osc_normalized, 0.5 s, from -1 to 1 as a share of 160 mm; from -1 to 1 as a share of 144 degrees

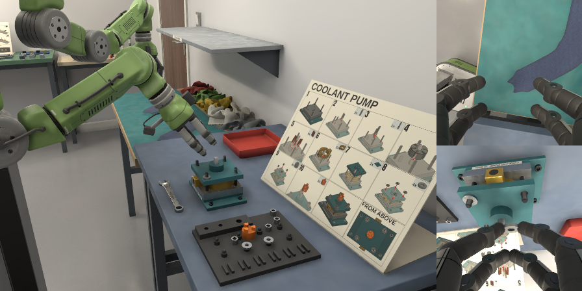R 457 -44 133, 60 6 -80, -11 99 0, 13, tips 18 -12 147, 18 17 147, -18 6 145, -18 -6 146. L 295 561 170, 0 0 -100, 92 39 0, 55, tips 19 35 146, 18 -36 146, -18 -35 147, -18 35 146. Base. Camera 369 -899 481, 13 92 -38, 99 -14 -1

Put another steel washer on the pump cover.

[-0.055, 0.066, -0.138, 0.003, -0.017, -0.004, 1.00, 0.000, -0.017, 0.009, 0.000, 0.024, 0.010, 0.000, 0.020, 0.013, 0.000, -0.024, 0.009, 0.000, -0.001, 0.000, 0.000, 0.000, 0.000, 0.13, 0.000, 0.000, 0.000, 0.000, 0.000, 0.000, 0.000, 0.000, 0.000, 0.000, 0.000, 0.000, 0.000, 0.000, 0.000]
